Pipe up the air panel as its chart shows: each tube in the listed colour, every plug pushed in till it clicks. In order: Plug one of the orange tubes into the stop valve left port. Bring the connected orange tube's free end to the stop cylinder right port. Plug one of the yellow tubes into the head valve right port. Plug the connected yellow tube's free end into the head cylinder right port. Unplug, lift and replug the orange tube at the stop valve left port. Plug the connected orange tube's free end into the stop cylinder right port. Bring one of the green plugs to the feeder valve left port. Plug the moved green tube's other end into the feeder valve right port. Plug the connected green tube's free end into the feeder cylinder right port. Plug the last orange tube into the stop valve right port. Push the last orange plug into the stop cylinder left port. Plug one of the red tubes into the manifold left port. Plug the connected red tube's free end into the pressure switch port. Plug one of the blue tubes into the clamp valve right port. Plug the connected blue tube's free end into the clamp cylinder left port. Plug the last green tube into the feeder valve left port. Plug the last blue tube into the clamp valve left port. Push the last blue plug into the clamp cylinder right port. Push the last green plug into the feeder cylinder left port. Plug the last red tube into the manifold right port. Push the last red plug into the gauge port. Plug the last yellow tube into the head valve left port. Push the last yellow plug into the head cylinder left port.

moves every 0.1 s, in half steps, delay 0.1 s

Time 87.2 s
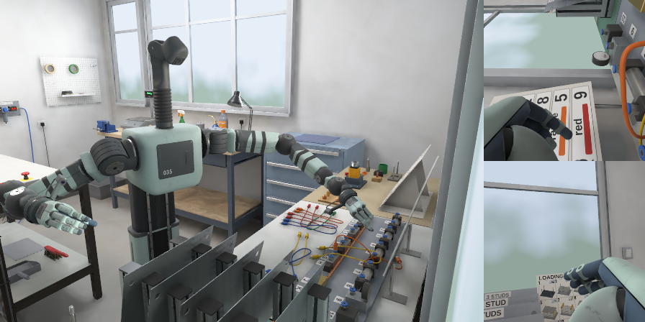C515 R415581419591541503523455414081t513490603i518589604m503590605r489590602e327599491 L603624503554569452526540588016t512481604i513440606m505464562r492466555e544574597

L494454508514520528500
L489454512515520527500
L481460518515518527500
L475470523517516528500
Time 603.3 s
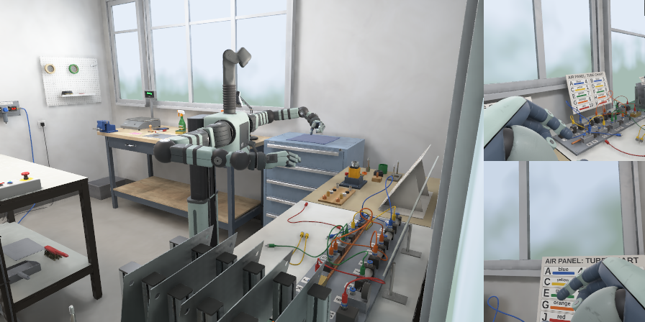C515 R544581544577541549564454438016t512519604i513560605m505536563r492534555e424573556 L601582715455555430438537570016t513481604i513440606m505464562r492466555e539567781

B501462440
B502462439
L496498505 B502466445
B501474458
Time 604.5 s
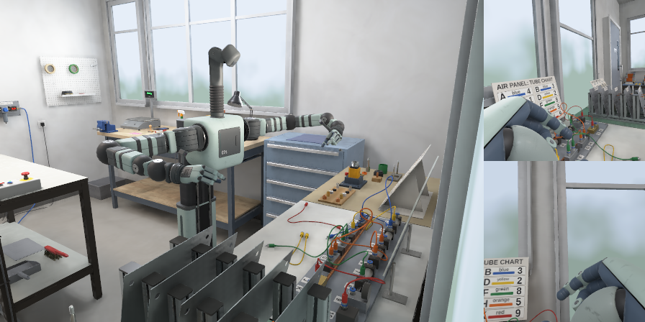C515 R477581491590541516536455418016t512519604i513560605m505536563r492534555e371573550 L595582628431556453470537588016t513481604i513440606m505464562r492466555e564567713

B509472454
B506482470
B503492486
B504494488
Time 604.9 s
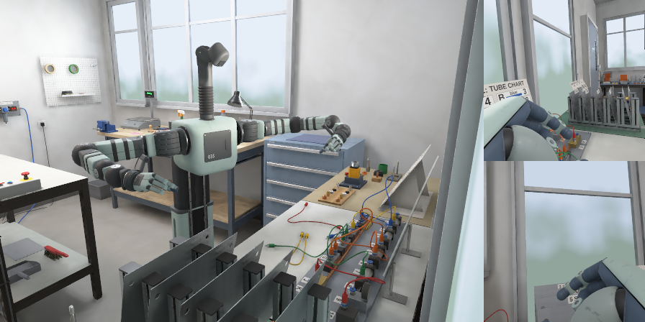C515 R449582477591540504523455414016t512519604i513560605m505536563r492534555e354573552 L585581596426556464483537591016t513481604i513440606m505464562r492466555e568567686

B510487474
B516478456
B520471444
B522468439
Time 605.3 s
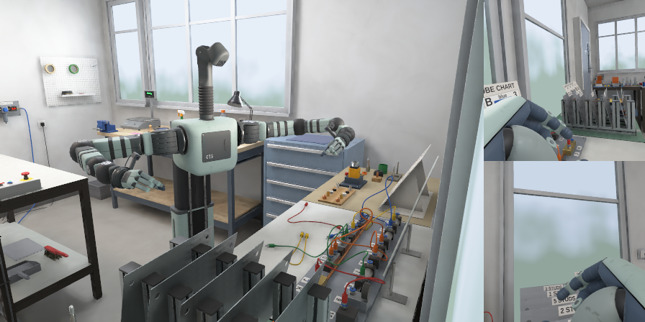C515 R434581472591541494515454412016t512519604i513560605m505536563r492534555e342573553 L581582577422555471492537592016t513481604i513440606m505464562r492466555e571567660

B522469441
B519474450
B513481464
B506491481
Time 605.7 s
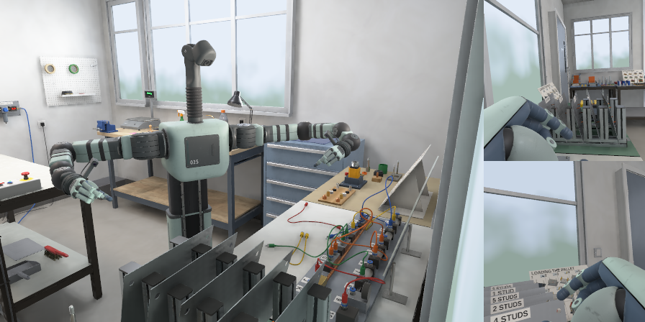C515 R404582460589540481501455411016t512519604i513560605m505536563r492534555e331573557 L566581541419556484506536593016t513481604i513440606m505464562r492466555e571567633

hold
hold
hold
R500502497
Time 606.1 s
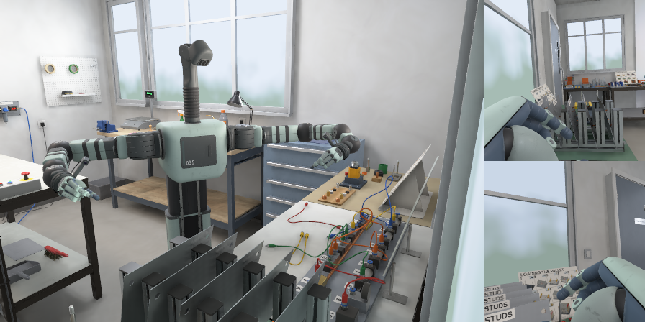C515 R399581461589541478498455411016t512519604i513560605m505536563r492534555e328573559 L563581537418556486509537592016t513481604i513440606m505464562r492466555e571567627

hold
hold
hold
hold
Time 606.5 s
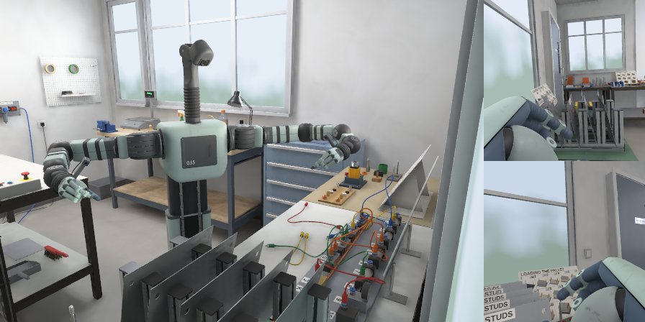C515 R399582460589541478498455411016t512519604i513560605m505536563r492534555e328573558 L563582536418556486509537593016t513481604i513440606m505464562r492466555e571567627

hold
L513516513504496498500
L526536522508490496500
L535550530512486491500
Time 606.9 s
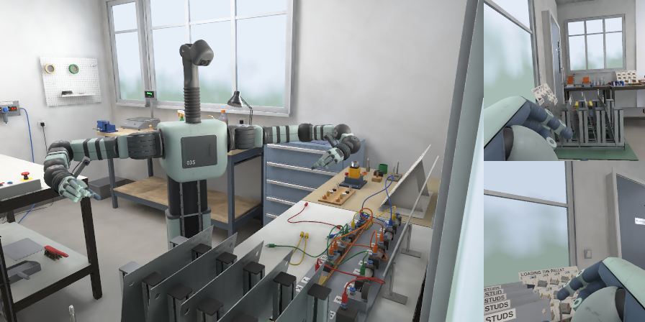C515 R399582461589541478498455411016t512519604i513560605m505536563r492534555e328573558 L564583537419556486508536593016t513481604i513440606m505464562r492466555e571567627

L543562533516482489500
L549570535516480489500
L550574536517480488500
L549574535518480489500
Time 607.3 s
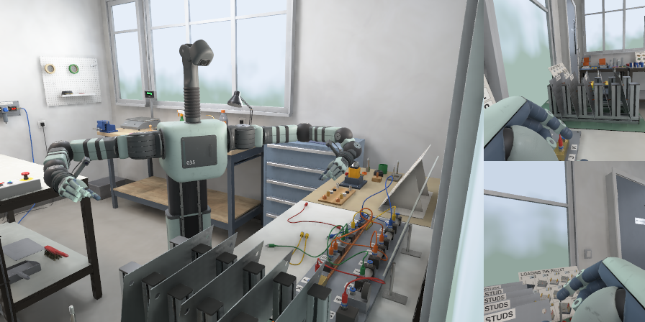C515 R399582461589541478498455411016t512519604i513560605m505536563r492534555e328573558 L574596544425563482498526597016t513481604i513440606m505464562r492466555e569568631

L549576535518480489500
L550576533518480486500
L549578532518478486500
L543582530518478489500
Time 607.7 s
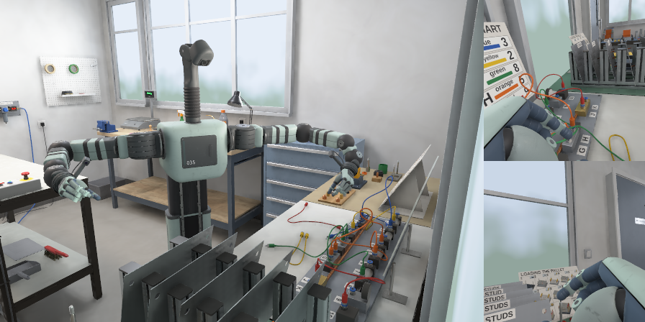C515 R399582461589541478498455411016t512519604i513560605m505536563r492534555e328573558 L585614551434572480484513598016t513481604i513440606m505464562r492466555e569569633

L536584525518480489500
L525582519517480488500
L516576512514482488500
L507560508510486493500
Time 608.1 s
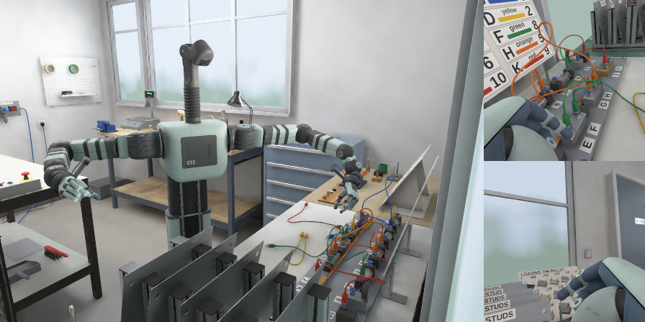C515 R399582461589541478498455411016t512519604i513560605m505536563r492534555e328573558 L594632556443580481470501595016t513481604i513440606m505464562r492466555e568570634

L502542504508490496500
L499522502505494496500
hold
hold
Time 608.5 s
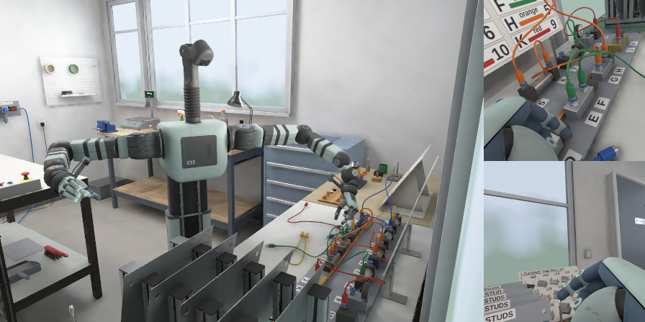C515 R399582461589541478498455411016t512519604i513560605m505536563r492534555e328573558 L595643557448583482462496593016t513481604i513440606m505464562r492466555e569571633

L499498502
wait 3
L500500500
hold
hold
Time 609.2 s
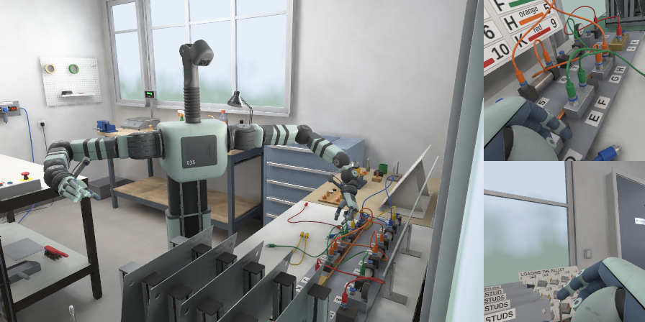C515 R399582461589541478498455411016t512519604i513560605m505536563r492534555e328573558 L595643557448584482462496593016t513481604i513440606m505464562r492466555e569571633

L499498502
hold
L490502497t500497500i500503499
L474510488499498502500t500494499i501509498
L465522483498496503500t499500500i500503500
L468532486498494503500t500498500i500501500
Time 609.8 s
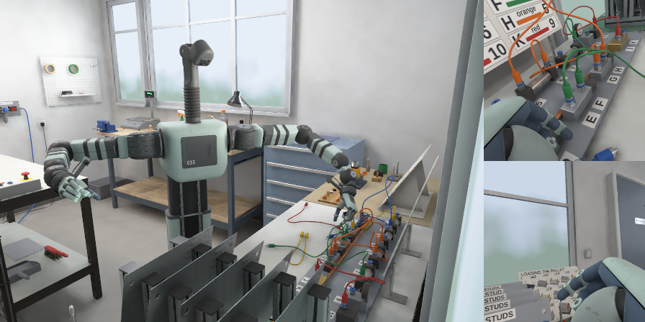C515 R399582461589541478498455411016t512519604i513560605m505536563r492534555e328573558 L592645555448583481461496592010t513478604i513445605m505464562r492466555e568571634

L477540490498494503500t501489497i501509497m500500499r500500499
L486546495498496503500t500501500i499499500m500500501r500500501
L493542500498496503500t499502501i499497501
L494530501t499506502m500500501r500500501
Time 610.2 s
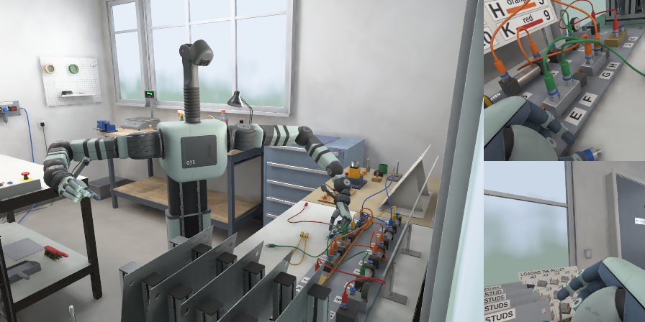C515 R399582461589541478498455411016t512519604i513560605m505536563r492534555e328573558 L588653553446582479459497591003t513472603i514450604m505464562r492466555e569572631

L497516500
hold
hold
Li499498500
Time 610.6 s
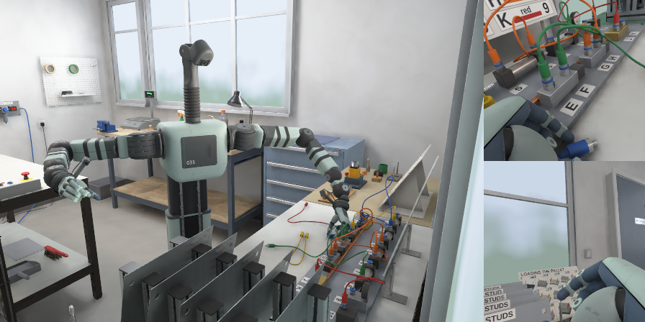C515 R399582461589541478498455411016t512519604i513560605m505536563r492534555e328573558 L587657552446581478458497591011t512478605i513445605m505464563r492466556e570574629

Li499497500
L502502501t501495500i500502500
L504504501t500494500i500503501
L504506501t500494500
Lt500494500i500504501
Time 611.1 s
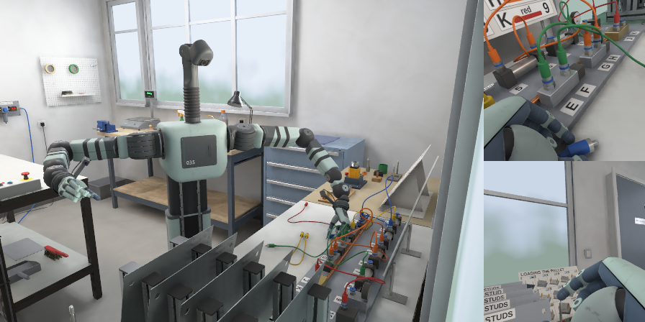C515 R399582461589541478498455411016t512519604i513560605m505536563r492534555e328573558 L588657552446581478458497591007t513475605i513448605m505464563r492466556e570574629

Lt500497499i500502499
Lt501490497i501508497m500500498r500500498
Lt501485494i502514494m500500497
Lt502482493i503515493r500500497
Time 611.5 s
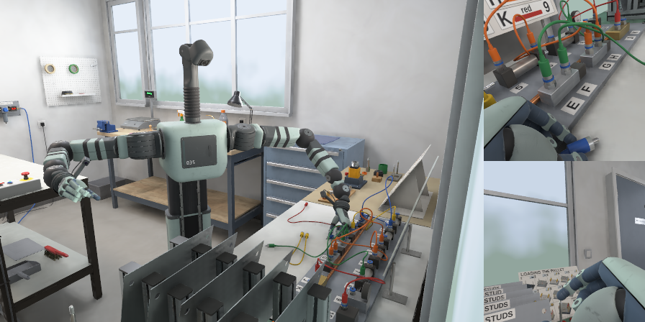C515 R399582461589541478498455411016t512519604i513560605m505536563r492534555e328573558 L588658552446581478458497591003t513473605i514451605m505464562r492466556e570574629

Lt502482493i503516493m500500497
Lm500500497r500500498
Lt501485495i499514495r500500498
Lt502483494i499516493m500500497r500500498
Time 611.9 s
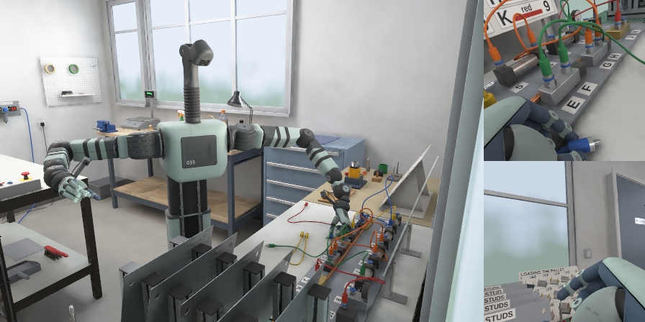C515 R399582461589541478498455411016t512519604i513560605m505536563r492534555e328573558 L588658552446581478458497591001t513471604i518451605m505463558r492466553e570574628

Lt501488496i498511496r500500498
Lt501486496i500513495m500500497r500500498
Lt501492498i498508497r500500498
Lt501490497i500510497m500500498r500499498
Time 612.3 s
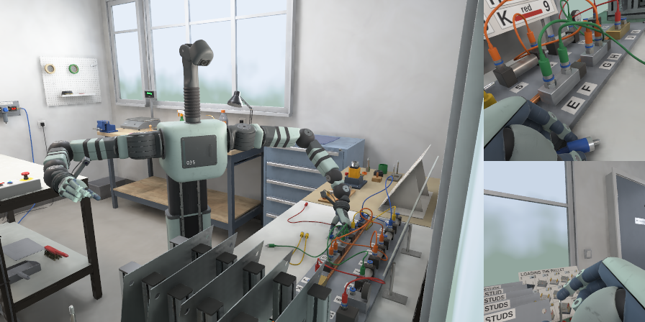C515 R399582461589541478498455411016t512519604i513560605m505536563r492534555e328573558 L588658552446581478458497591002t512472604i514451605m505463555r492466550e570574628

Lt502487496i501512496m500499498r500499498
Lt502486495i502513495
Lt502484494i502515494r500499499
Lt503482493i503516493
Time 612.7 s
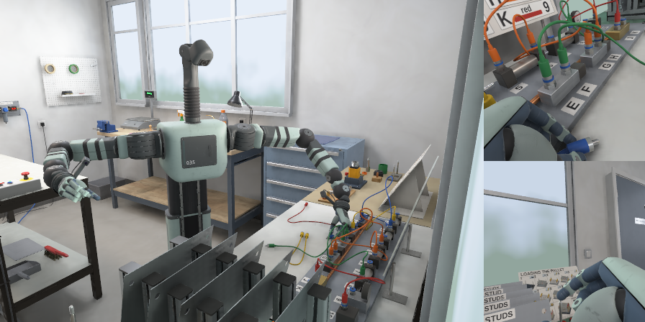C515 R399582461589541478498455411016t512519604i513560605m505536563r492534555e328573558 L588657552446581478458497591003t512472604i513451605m505463553r492465548e570574629

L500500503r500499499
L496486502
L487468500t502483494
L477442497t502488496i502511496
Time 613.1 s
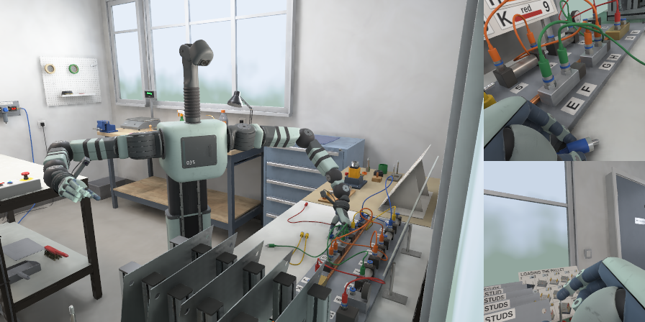C515 R399582461589541478498455411016t512519604i513560605m505536563r492534555e328573558 L588657552446581478458497591002t512472604i513451605m505462553r492464547e570574629

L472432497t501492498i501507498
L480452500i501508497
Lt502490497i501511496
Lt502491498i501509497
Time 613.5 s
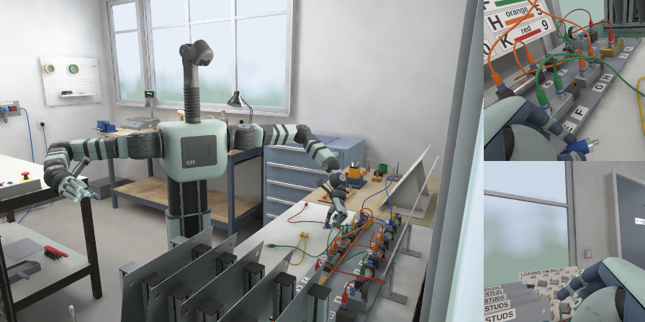C515 R399581461589541478498455411016t512519604i513560605m505536563r492534555e328573558 L583645552446581477457497590003t512472604i514450605m505462553r492464547e567571637

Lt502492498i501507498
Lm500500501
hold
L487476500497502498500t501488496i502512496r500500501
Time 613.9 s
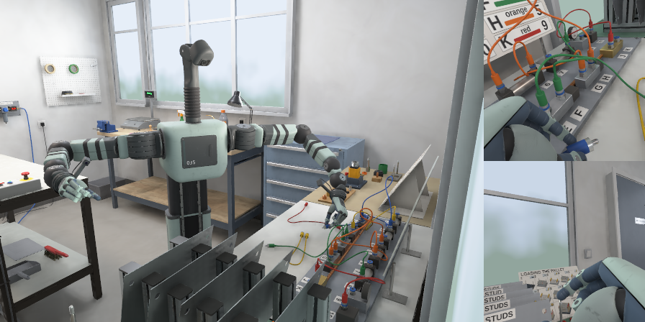C515 R400582461589541478498455411016t512519604i513560605m505536563r492534555e328573558 L583645551446581478458497591003t512472605i513450605m505462553r492464547e567571636

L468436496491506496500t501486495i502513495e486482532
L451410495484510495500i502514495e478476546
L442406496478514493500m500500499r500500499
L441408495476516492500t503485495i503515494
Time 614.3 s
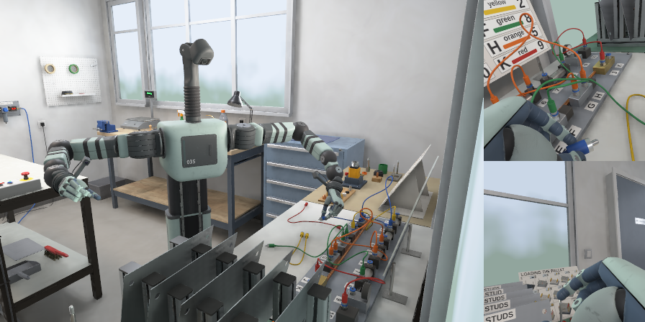C515 R399582461589541478498455411016t512519604i513560605m505536563r492534555e328572558 L576631550447581473463506593002t512471604i513451605m505462553r492464548e563567645

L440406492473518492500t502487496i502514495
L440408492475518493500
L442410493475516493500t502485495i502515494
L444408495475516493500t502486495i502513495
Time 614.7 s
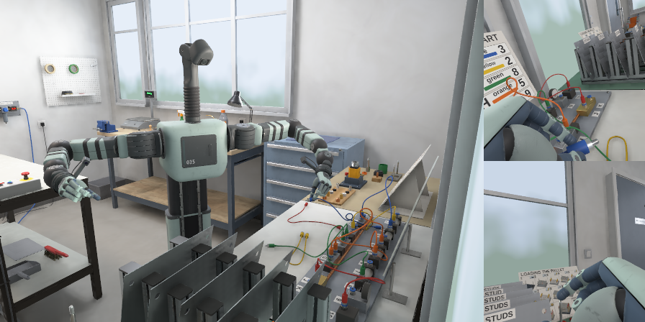C515 R399582461589541478498455411016t512519604i513560605m505536563r492534555e328572558 L564614548449579466474524594002t512472604i513451605m505462552r492464547e559566651

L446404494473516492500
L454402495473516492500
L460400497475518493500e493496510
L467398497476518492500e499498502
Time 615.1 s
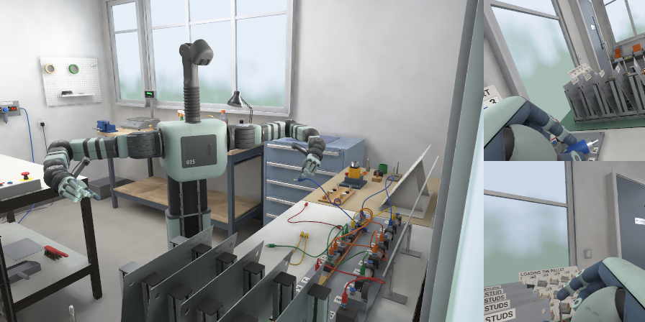C515 R399582461589541478498455411016t512519604i513560605m505536563r492534555e328572558 L553593547449574457487543589002t512471604i513451605m505463552r492464547e555567656

L471398498476516492500
L478394499473516492500
L487394500473516492500
L492392501473516492500
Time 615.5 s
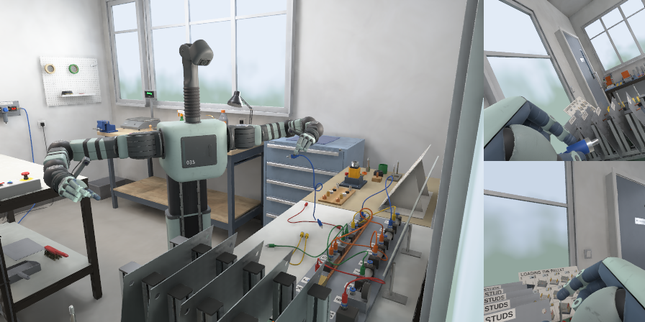C515 R399582461589541478498455411016t512519604i513560605m505536563r492534555e328572558 L547570546448569450501559581002t512472604i513451605m505463552r492464547e555567656

L497392500475516493500
L499392502475518493500
L500394503473518492500
L500402507475514493500
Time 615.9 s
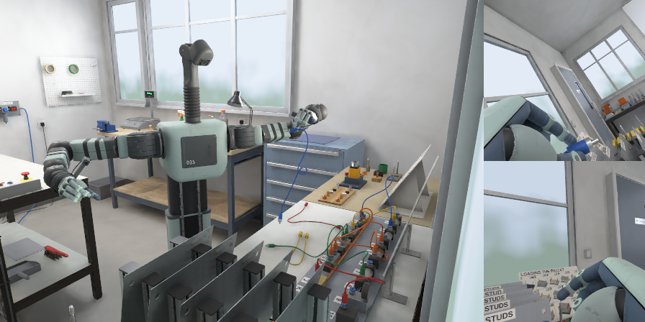C515 R399582461589541478498455411016t512519604i513560605m505536563r492534555e328572558 L546546546445562444515573567002t512472604i513451605m505463552r492464547e561568649

L496416515479512494500
L495444516485510496500
L496474509
L496494505498500499500
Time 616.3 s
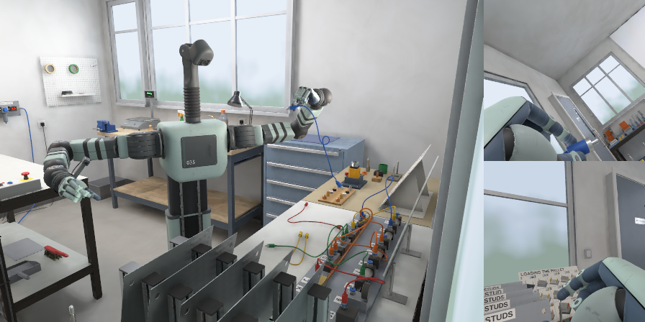C515 R399582461589541478498455411016t512519604i513560605m505536563r492534555e328572558 L545529547442556441524581553002t512472604i513451605m505463552r492464547e565566642

hold
L500500503
hold
hold
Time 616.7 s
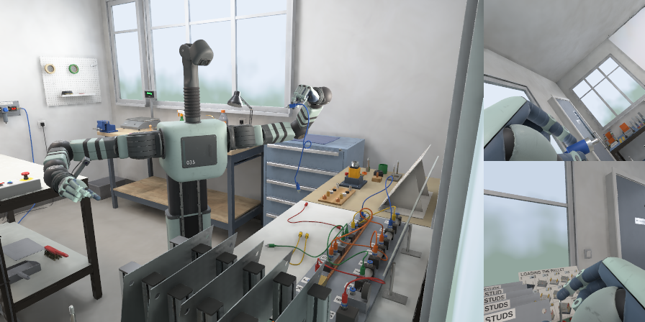C515 R399582461589541478498455411016t512519604i513560605m505536563r492534555e328572558 L545528548442556440525581553002t512472604i513451605m505463552r492464547e565566642

hold
hold
hold
hold
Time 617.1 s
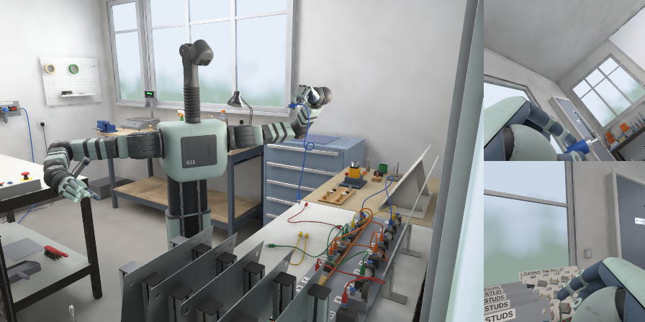C515 R399582461589541478498455411016t512519604i513560605m505536563r492534555e328572558 L545528548442556441524581553002t512472604i513451605m505463552r492464547e565566642

hold
hold
hold
hold
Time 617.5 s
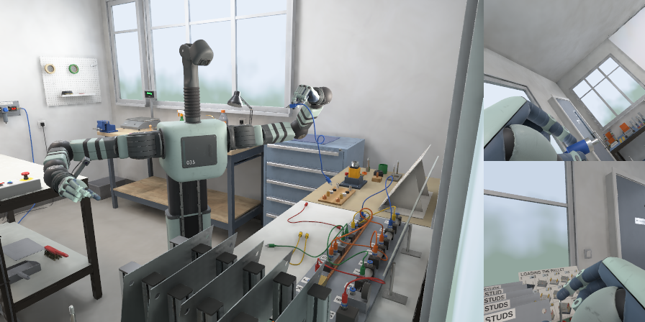C515 R399582461589541478498455411016t512519604i513560605m505536563r492534555e328572558 L545528548442556441524581553002t512472604i513451605m505463552r492464547e565566642

hold
hold
hold
hold
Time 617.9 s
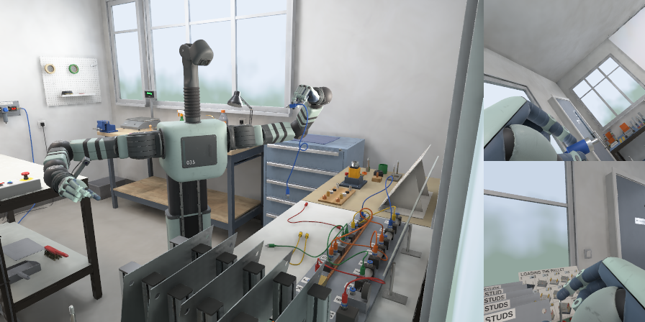C515 R399582461589541478498455411016t512519604i513560605m505536563r492534555e328572558 L545528548442556441524581553002t512472604i513451605m505463552r492464547e565566642

hold
hold
hold
hold
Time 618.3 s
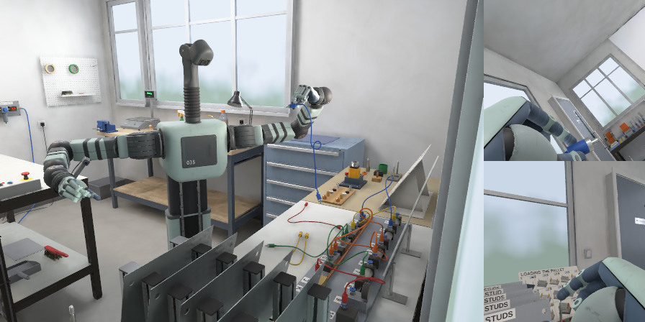C515 R399582461589541478498455411016t512519604i513560605m505536563r492534555e328572558 L545528548442556441524581553002t512472604i513451605m505463552r492464547e565566642

hold
hold
hold
hold
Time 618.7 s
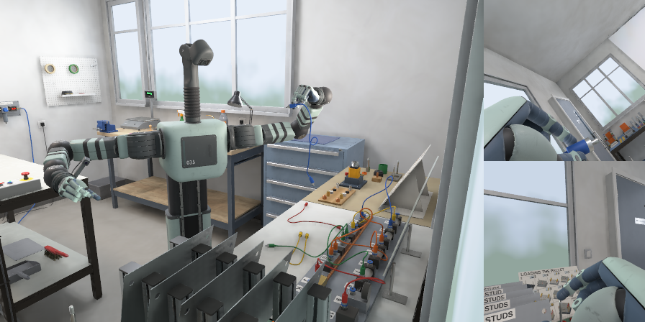C515 R399582461589541478498455411016t512519604i513560605m505536563r492534555e328572558 L545528548442556441524581553002t512472604i513451605m505463552r492464547e565566642

hold
hold
hold
hold
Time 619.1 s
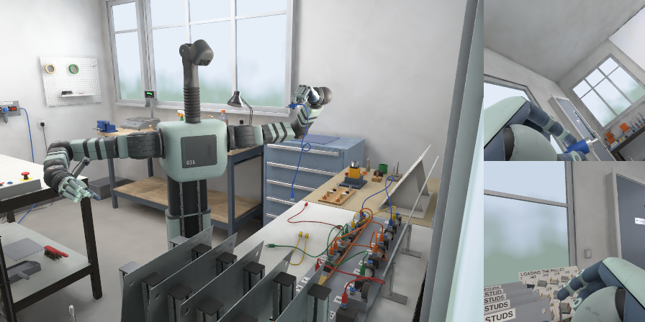C515 R399582461589541478498455411016t512519604i513560605m505536563r492534555e328572558 L545528548442556441524581553002t512472604i513451605m505463552r492464547e565566642

hold
hold
hold
hold
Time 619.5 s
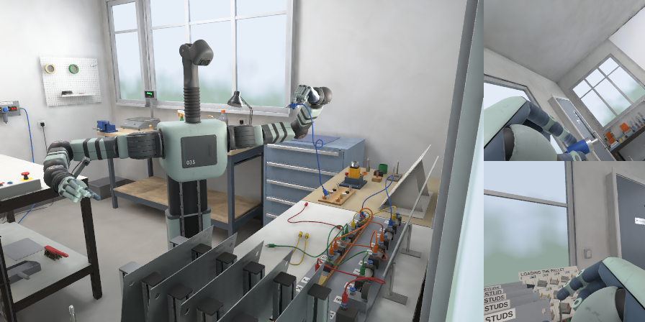C515 R399582461589541478498455411016t512519604i513560605m505536563r492534555e328572558 L545528548442556441524581553002t512472604i513451605m505463552r492464547e565566642

hold
hold
hold
hold
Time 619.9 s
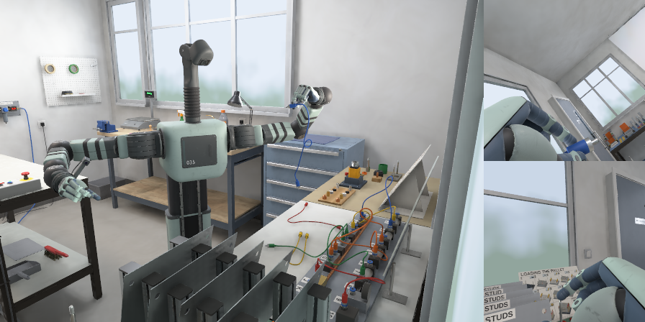C515 R399582461589541478498455411016t512519604i513560605m505536563r492534555e328572558 L545528548442556441524581553002t512472604i513451605m505463552r492464547e565566642

hold
hold
hold
hold
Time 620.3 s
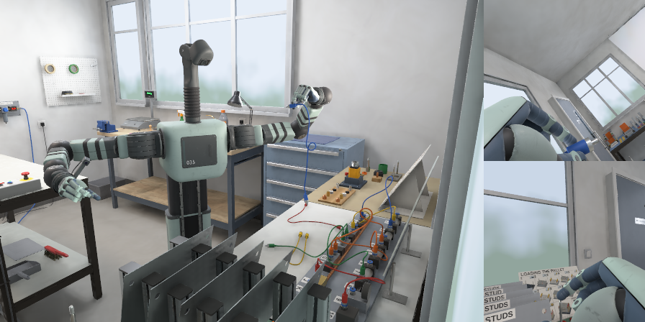C515 R399582461589541478498455411016t512519604i513560605m505536563r492534555e328572558 L545528548442556441524581553002t512472604i513451605m505463552r492464547e565566642

hold
hold
hold
hold
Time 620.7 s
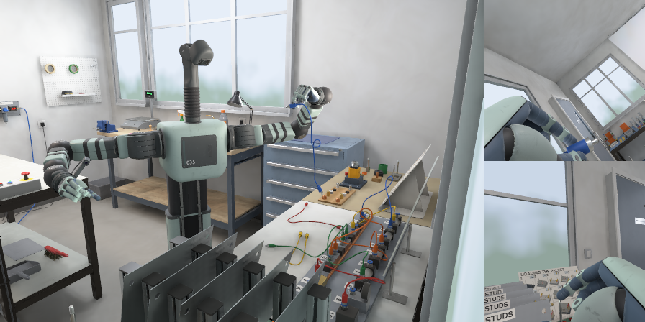C515 R399582461589541478498455411016t512519604i513560605m505536563r492534555e328572558 L545528548442556441524581553002t512472604i513451605m505463552r492464547e565566642

hold
hold
hold
hold
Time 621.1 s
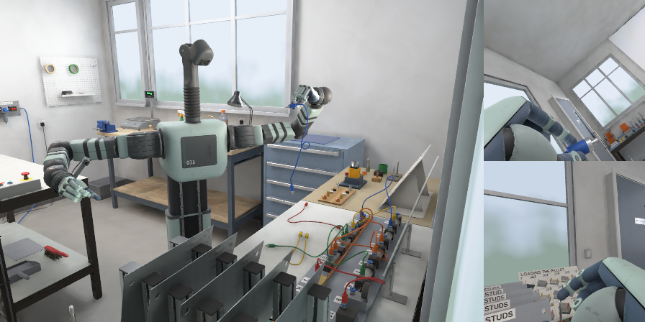C515 R399582461589541478498455411016t512519604i513560605m505536563r492534555e328572558 L545528548442556441524581553002t512472604i513451605m505463552r492464547e565566642

hold
hold
hold
hold
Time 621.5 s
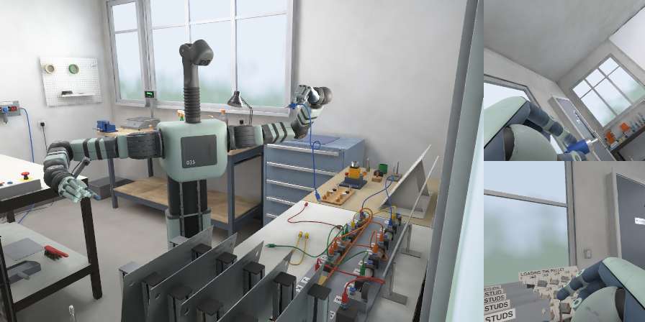C515 R399582461589541478498455411016t512519604i513560605m505536563r492534555e328572558 L545528548442556441524581553002t512472604i513451605m505463552r492464547e565566642

hold
hold
hold
hold
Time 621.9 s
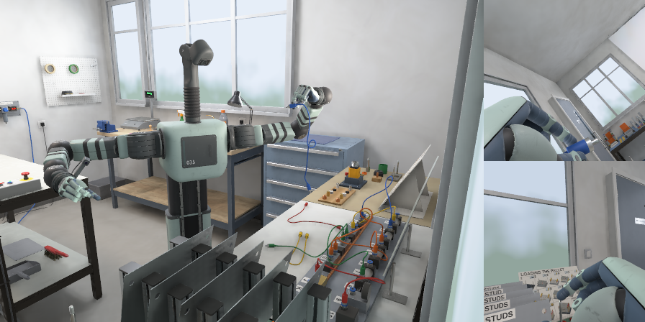C515 R399582461589541478498455411016t512519604i513560605m505536563r492534555e328572558 L545528548442556441524581553002t512472604i513451605m505463552r492464547e565566642

hold
hold
hold
hold
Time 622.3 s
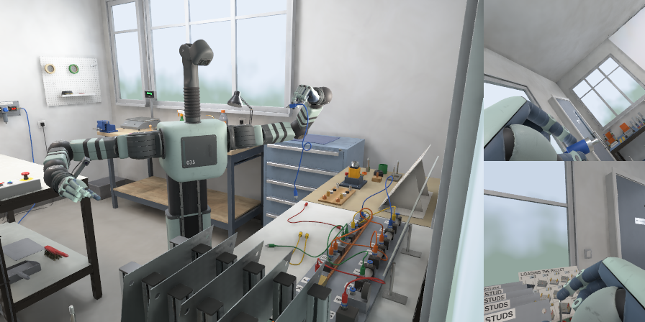C515 R399582461589541478498455411016t512519604i513560605m505536563r492534555e328572558 L545528548442556441524581553002t512472604i513451605m505463552r492464547e565566642

hold
hold
hold
hold
